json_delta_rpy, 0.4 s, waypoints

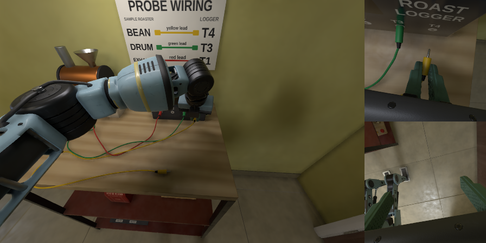R 277 -439 191, 0 0 -100, 0 -100 0, 110. L 614 -18 78, 37 -4 -93, -12 -99 0, 12. Base. Head 4 40. Camera 223 6 389, 76 6 -65, 7 -100 0

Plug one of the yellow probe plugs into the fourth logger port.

{"right": {"position": {"x": 0.1, "y": 0.0, "z": 0.0}}, "left": {"position": {"x": 25.2, "y": -9.5, "z": -17.3}, "rotation": {"roll": 0.0, "pitch": -0.2, "yaw": 7.5}, "grip": 0.00}}
